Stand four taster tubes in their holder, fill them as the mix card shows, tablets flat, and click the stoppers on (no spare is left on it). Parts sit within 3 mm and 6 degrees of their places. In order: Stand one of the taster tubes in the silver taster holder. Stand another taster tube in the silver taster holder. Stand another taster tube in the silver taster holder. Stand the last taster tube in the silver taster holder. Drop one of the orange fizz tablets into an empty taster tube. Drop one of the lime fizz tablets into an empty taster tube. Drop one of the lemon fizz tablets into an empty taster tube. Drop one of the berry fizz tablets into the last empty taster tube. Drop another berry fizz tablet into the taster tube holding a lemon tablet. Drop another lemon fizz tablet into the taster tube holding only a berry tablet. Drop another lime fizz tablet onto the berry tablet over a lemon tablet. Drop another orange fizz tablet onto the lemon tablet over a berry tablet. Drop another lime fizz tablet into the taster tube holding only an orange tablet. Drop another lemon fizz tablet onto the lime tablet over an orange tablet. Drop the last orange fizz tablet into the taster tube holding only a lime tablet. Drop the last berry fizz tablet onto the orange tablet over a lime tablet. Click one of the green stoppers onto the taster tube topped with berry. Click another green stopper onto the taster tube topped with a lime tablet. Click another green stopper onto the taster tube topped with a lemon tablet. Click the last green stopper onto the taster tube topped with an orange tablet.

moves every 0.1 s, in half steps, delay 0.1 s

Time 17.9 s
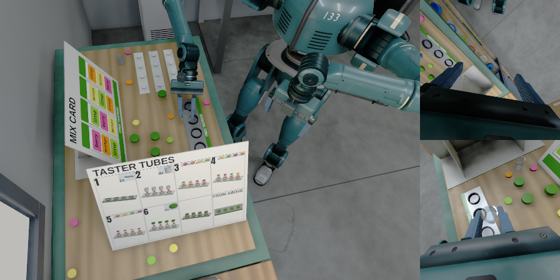C560 R501716392504570428400500494031e477655498 L568672368500600500578500437110e641614346

R528546482
R509528495500498500500
R503510500
hold
hold
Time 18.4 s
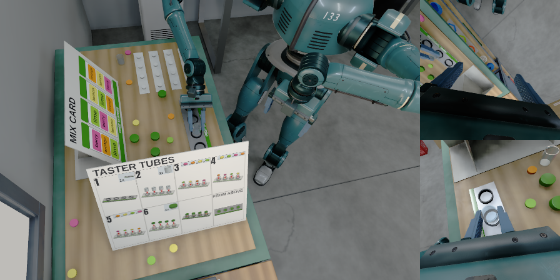C560 R507724389509569429401500488031e478659494 L568672368500600500578500437110e641614346

hold
hold
R498498499
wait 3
R501504498
R503508500
R502512501
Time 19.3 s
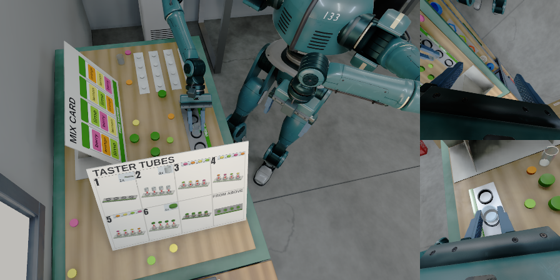C560 R507724389509569429401500488031e478659494 L568672368500600500578500437110e641614346

R500516500
R500516500
R500512500
hold
hold
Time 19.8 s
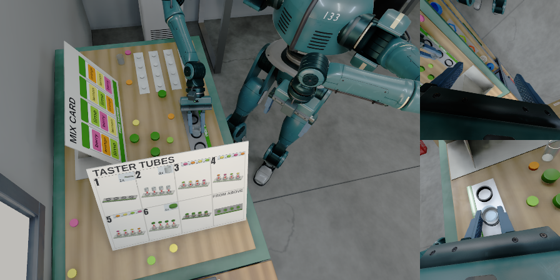C560 R507727389509569428401500488031e478661494 L568672368500600500578500437110e641614346

R500502500500500500514
R500502500500500500507
hold
hold
R500496500500500500509
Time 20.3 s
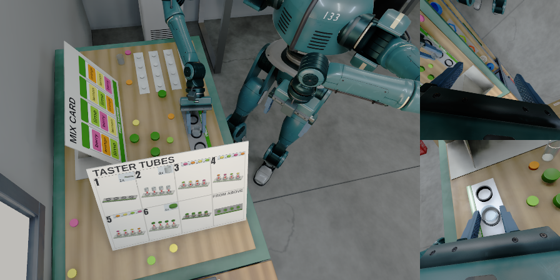C560 R507727389508569428401500488038e479661494 L568672368500600500578500437110e641614346

R500480500
R495458496501500498500
R478444479506508499500
R456446459513516500500
R436462442517522501500e494464435
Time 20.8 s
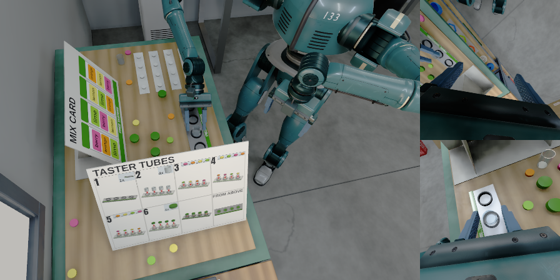C560 R504718386506571430400500492047e477655490 L568672368500600500578500437110e641614346

R424482435520526501500e499470419
R420494431521528499500
R420498431521530497500
R420500431520530498500
R422502431520528498500
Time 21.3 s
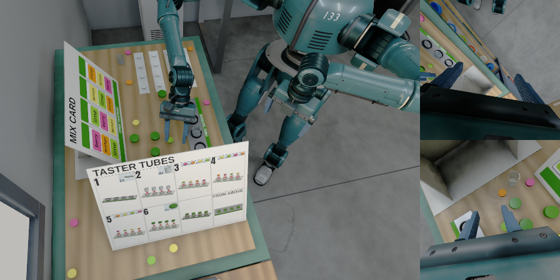C560 R484715368492583445401501516047e480651468 L568672368500600500578500437110e641614346

R427502434518526497500
R433504440517526496500
R446510453514520496500
R461516465510514498500
R476516482506508499500
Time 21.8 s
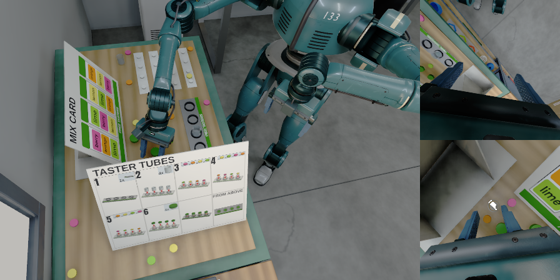C560 R468716352485591461407501536047e492652445 L568672368500600500578500437110e641614346

hold
hold
hold
hold
hold
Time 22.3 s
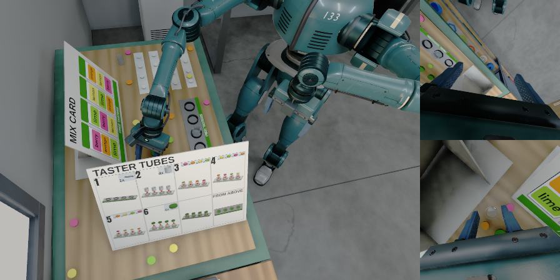C560 R466718351484591463408500539047e494653443 L568672368500600500578500437110e641614346

R500502500
hold
hold
hold
R503520500
R504540501
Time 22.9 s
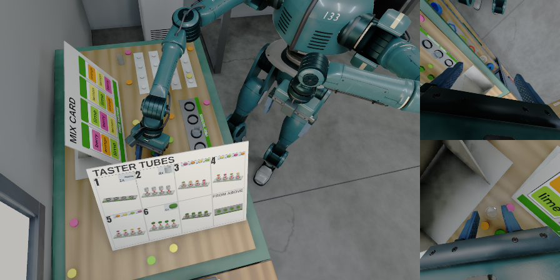C560 R466719351484591462408500539047e494654442 L568672368500600500578500437110e641614346

R504550501
R502544501
R502534501
R500520500499500502476
R501510498500498500500
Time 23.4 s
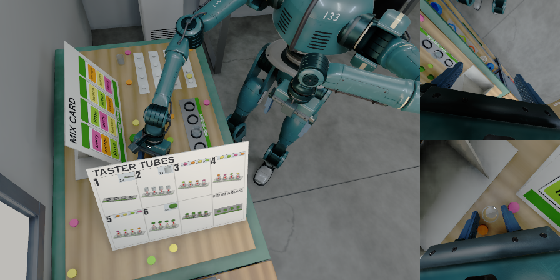C560 R467729351484591462408500539042e497659441 L568672368500600500578500437110e641614346

R500504500500496500500
hold
hold
R502480501
R506458502
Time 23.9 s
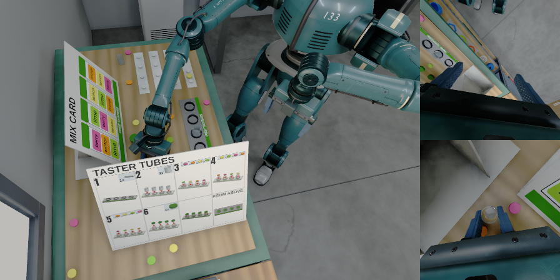C560 R467728351485591462407500537031e497659441 L568672368500600500578500437110e641614346

R524440512
R546440525
R566452536
R579468542
R588484547e473474545
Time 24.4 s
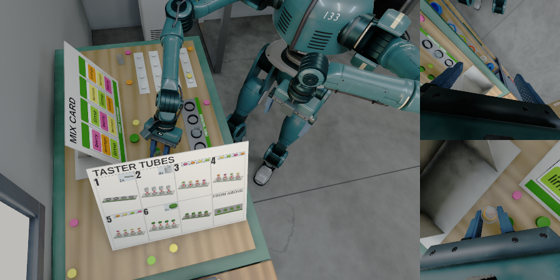C560 R480715358484591462407499537031e486650453 L568672368500600500578500437110e641614346

R591494547e480478533
R591504547
R588512544
R584522543
R573532540
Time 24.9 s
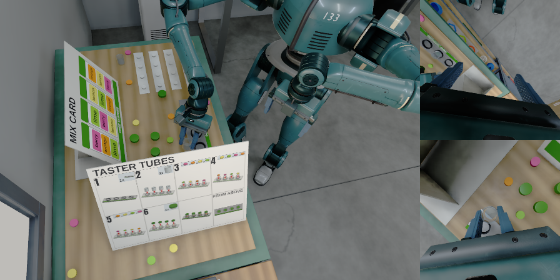C560 R503717371484591462407500537031e483648459 L568672368500600500578500437110e641614346

R552538528
R528538513
R512526505500498497500
hold
R499500502500500500500
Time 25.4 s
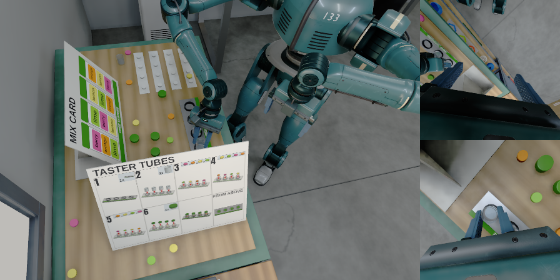C560 R510724375486591462407501536031e483652459 L568672368500600500578500437110e641614346

R500500500
hold
hold
R500506500
R503510500
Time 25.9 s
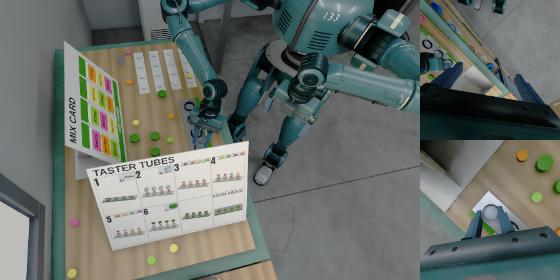C560 R510724375485591462407500537031e484652459 L568672368500600500578500437110e641614346

R503516500
R501516498
R500514500
R500510500
R500506500
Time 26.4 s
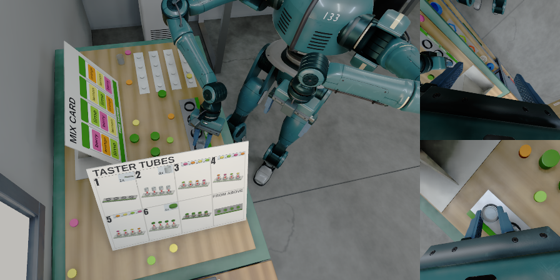C560 R510728375485591462407500537031e484654458 L568672368500600500578500437110e641614346

hold
hold
R500502500500500500515
R500502500500500500508
hold
hold
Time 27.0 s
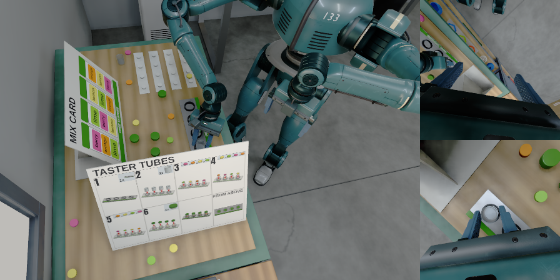C560 R510728375485591462407500537039e484654458 L568672368500600500578500437110e641614346

R500488500500500500509
R500464500
R491442508500502500500e489464514
R474432525500506500500e480456533
R452442546501512498500e474460556
R432462563501516498500
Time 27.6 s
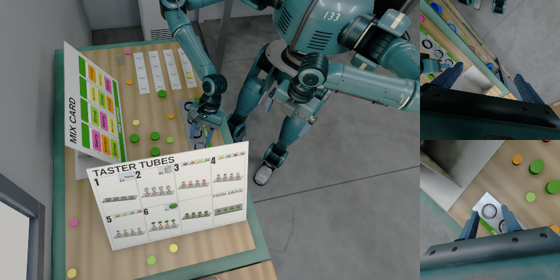C560 R507716378484591462408500539048e480646465 L568672368500600500578500437110e641614346

R419476573500518500500
R416482576502520501500
R416484576503520500500
R415484575501520498500
R415484575500520500500e498482581
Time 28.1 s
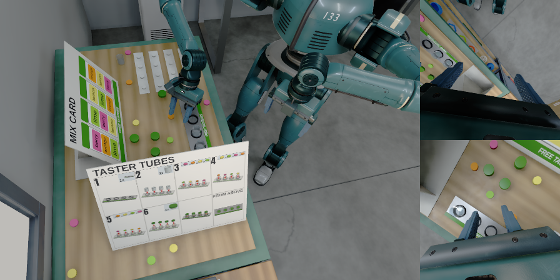C560 R485710397478592466416500555048e476643488 L568672368500600500578500437110e641614346

R415484575500520500500
R414484576503520500500
R415484578503520500500
R416484576500520500500
R416484576500522500500
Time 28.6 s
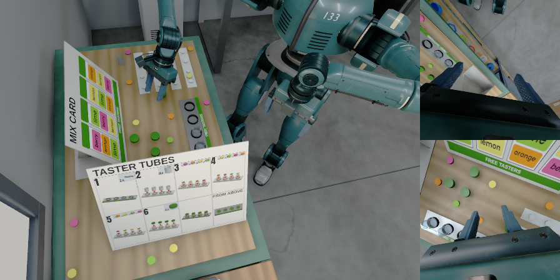C560 R462705417473592471428500569048e477641508 L568672368500600500578500437110e641614346

R416484576500522500500
R415486578500520500500
R415488578500520503500
R414490576500520503500
R414490576499520504500e512496533
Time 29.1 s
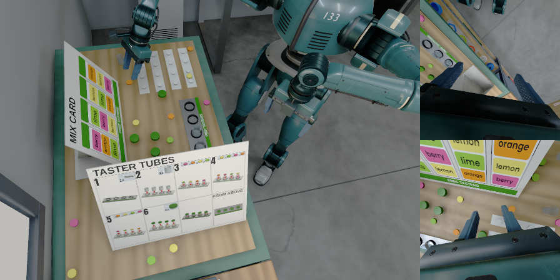C560 R440702436467591476442500581048e481641521 L568672368500600500578500437110e641614346

R414492576496520505500e513496529
R412496575496520507500e509498523
R412502575495520509500e509502515
R409510570495522512500e504502508
R405518564494522516500
